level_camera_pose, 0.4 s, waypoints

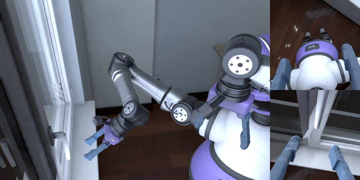R -162 716 608, -76 62 -17, -13 11 99, 60. L 204 467 445, 0 100 0, -81 0 59, 100. Camera 1950, 0 61 80, 100 1 0
R459679402424562483487511599060 L551617361500600500419500559100

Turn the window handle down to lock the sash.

done
